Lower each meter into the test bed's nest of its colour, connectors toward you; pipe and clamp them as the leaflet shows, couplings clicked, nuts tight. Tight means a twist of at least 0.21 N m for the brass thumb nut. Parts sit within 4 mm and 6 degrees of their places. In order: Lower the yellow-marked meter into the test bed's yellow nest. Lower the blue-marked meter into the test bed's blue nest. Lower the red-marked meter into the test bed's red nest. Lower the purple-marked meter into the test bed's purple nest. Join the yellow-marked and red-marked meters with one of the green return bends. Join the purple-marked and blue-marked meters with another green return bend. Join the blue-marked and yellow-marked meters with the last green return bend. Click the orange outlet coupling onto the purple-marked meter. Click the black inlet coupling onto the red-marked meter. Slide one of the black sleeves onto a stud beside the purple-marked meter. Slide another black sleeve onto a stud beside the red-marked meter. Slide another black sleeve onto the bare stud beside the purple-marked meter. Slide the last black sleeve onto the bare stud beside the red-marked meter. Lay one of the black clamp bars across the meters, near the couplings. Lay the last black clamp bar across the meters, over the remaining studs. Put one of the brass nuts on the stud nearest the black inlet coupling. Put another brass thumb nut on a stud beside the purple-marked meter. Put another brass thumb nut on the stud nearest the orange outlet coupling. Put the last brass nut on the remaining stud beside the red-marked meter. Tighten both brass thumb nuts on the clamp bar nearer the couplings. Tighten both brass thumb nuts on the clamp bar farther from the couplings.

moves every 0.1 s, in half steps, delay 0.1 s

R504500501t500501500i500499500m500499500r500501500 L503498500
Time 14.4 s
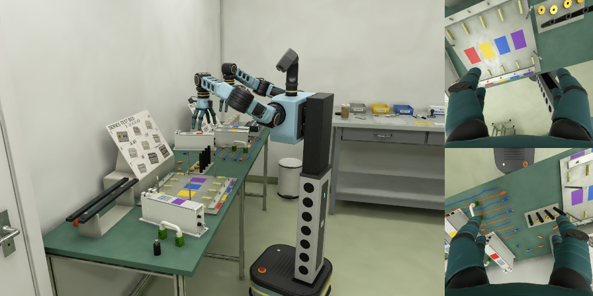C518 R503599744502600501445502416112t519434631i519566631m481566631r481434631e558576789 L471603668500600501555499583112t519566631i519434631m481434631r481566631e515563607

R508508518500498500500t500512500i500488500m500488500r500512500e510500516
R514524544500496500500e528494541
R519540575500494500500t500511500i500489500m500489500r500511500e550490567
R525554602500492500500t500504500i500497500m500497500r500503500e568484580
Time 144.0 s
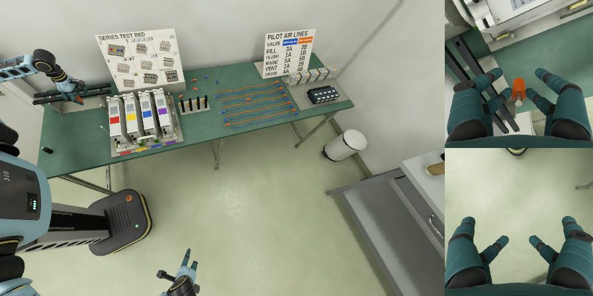C564 R485698211490599502535502594112t519426628i519573628m481525630r481475630e416649182 L334687405500600500485500401049t519532631i519467631m481482630r481518629e261645379

L610500391498568499500
L610500391498568499500
L608500393498566501500
L608500391498568501500
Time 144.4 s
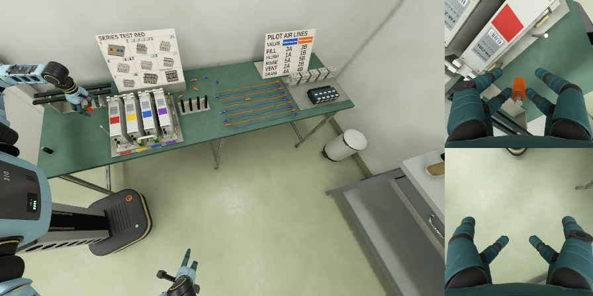C564 R485698211490599502535502594112t519426628i519573628m481525630r481475630e415649182 L352687388500600500451500413049t519532631i519467631m481482630r481518629e275646388

L608500391498568499500
L610500391498568499500
L608502393498568499500e654510528
Re503506503 L608502393498566499500e658506514
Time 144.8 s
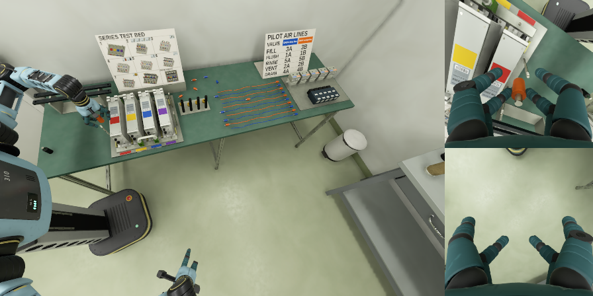C564 R485698211490599502535502594112t519426628i519573628m481525630r481475630e415649182 L369687372499600499424499435049t519532631i519467631m481482630r481518629e297648395

L608500393498566499500
L608498393499566498500
L608498393499568498500
L608500393499568498500
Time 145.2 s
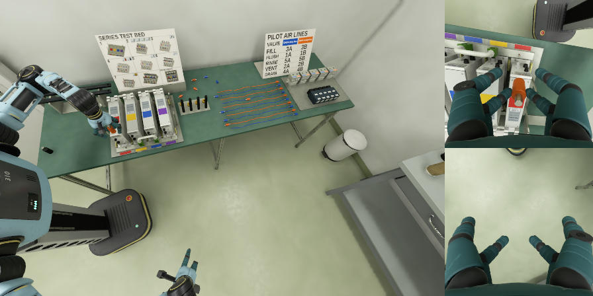C564 R485698211490600502535502594112t519426628i519573628m481525630r481475630e415650182 L387687355499600499406498466049t519532631i519467631m481482630r481518629e321649394

L608500391499568498500
L608500391499568498500
L607500390499568498500e632492424
L607500390499568498500e622486410
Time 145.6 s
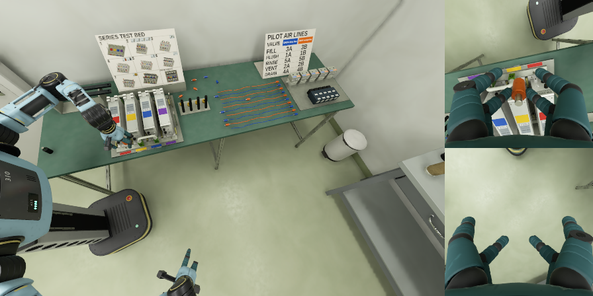C564 R485698211490600502535502594112t519426628i519573628m481525630r481475630e415650182 L402688340498600500400498497049t519532631i519467631m481482630r481518629e338649388

L607500390499566496500
L605502390499566496500
L603508395499564496500
L585526413499554498500
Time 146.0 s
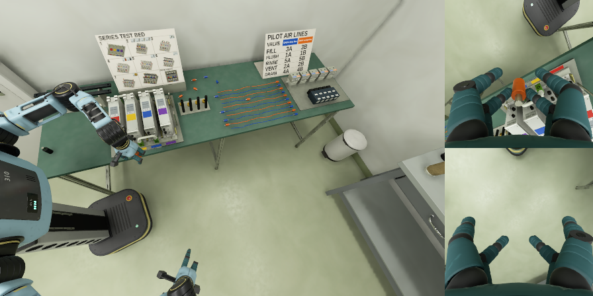C564 R485699211490599502535502594112t519426628i519573628m481525630r481475630e415650181 L418688323498600500405498531049t519532631i519467631m481482630r481518629e357647374

L563542436499542498500
L537538462499526496500
L516524483499514496500
hold
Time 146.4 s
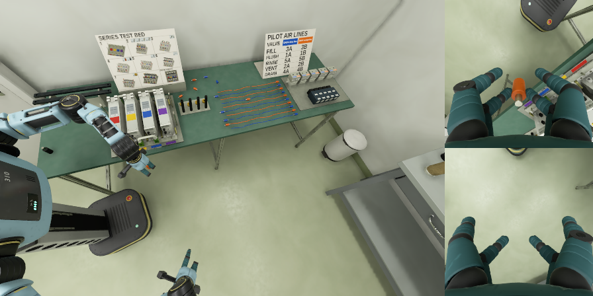C564 R485699211490599502535502594112t519426628i519573628m481525630r481475630e415650181 L428693313498600500414498551049t519532631i519467631m481482630r481518629e367648361

L498504499
hold
hold
hold
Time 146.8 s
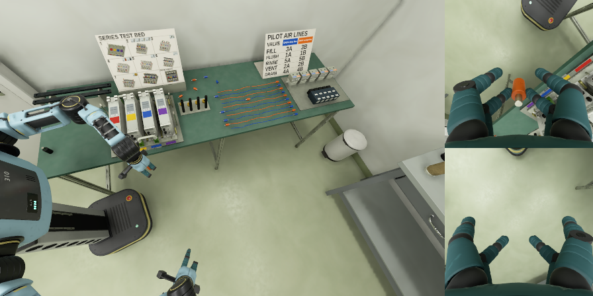C564 R485698211490599502535502594112t519426628i519573628m481525630r481475630e415650181 L429694312499600500415499552049t519532631i519467631m481482630r481518629e367649360

hold
L497498503
L495498504
hold
hold
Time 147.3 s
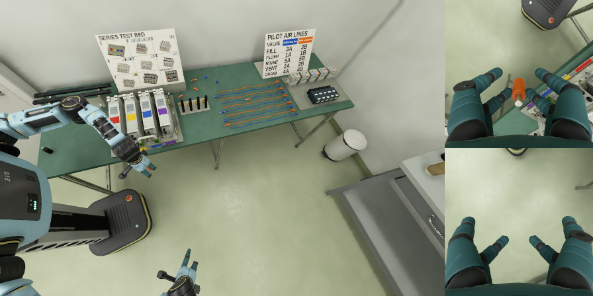C564 R485699211490599502535502594112t519426628i519573628m481525630r481475630e415650181 L429694312499600500415499553049t519532631i519467631m481482630r481518629e367649360

hold
hold
B502496506
B507490515
B512483527
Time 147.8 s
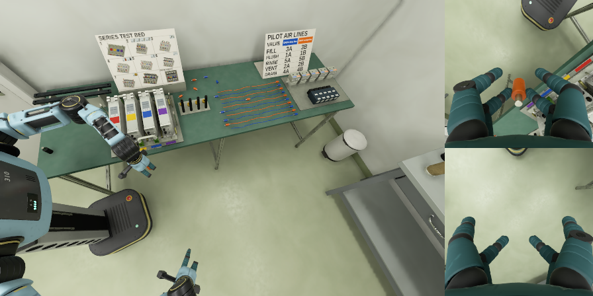C564 R486698212490600502534502594112t519426628i519573628m481525630r481475630e419650182 L429694313499600500414499552049t519532631i519467631m481482630r481518629e367649360

B517477538
B522470548
B527464557
B530460565
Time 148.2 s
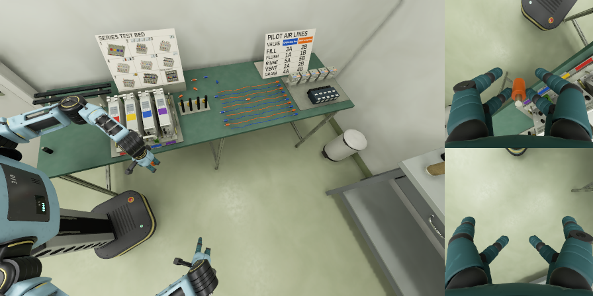C564 R503698226490599501523502597112t519426628i519573628m481525630r481475630e442650190 L434694320499600500409499541049t519532631i519467631m481482630r481518629e367649359

B533456573
B536453578
B538451581
B539450583
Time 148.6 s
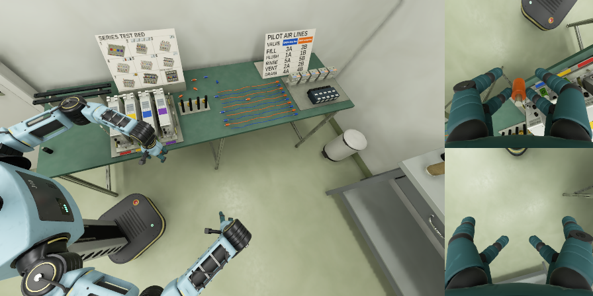C564 R525698252490599499505502600112t519426628i519573628m481525630r481475630e468650203 L441694332499600500403499524049t519532631i519467631m481482630r481518629e368649359

B540449584
B539450582
B537452579
B535455575
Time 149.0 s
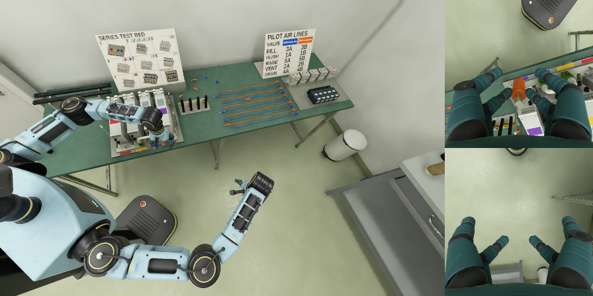C564 R547699291490599496482502598112t519426628i519573628m481525630r481475630e503650230 L446694349499600499400499501049t519532631i519467631m481482630r481518629e368649358

B532458569
B528462561
B524467552
B520473543
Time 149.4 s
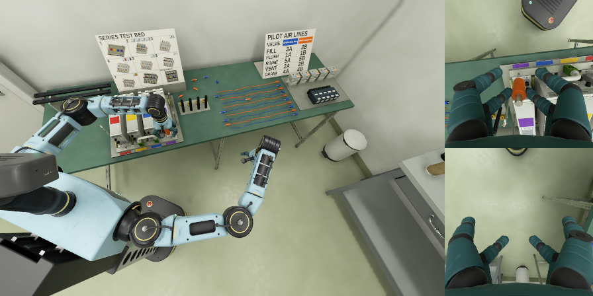C564 R558699328491599494462502593112t519426628i519573628m481525630r481475630e526649259 L447694364499600499402499481049t519532631i519467631m481482630r481518629e369649357

B514480532
B509487521
B504494510
hold
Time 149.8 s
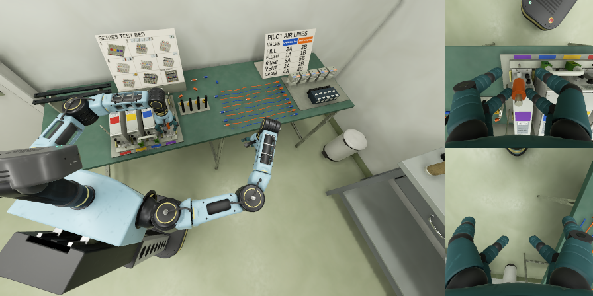C564 R560699347492599494453502588112t519426628i519573628m481525630r481475630e537649275 L447694372499600499404499471049t519532631i519467631m481482630r481518629e369649357

hold
hold
hold
hold
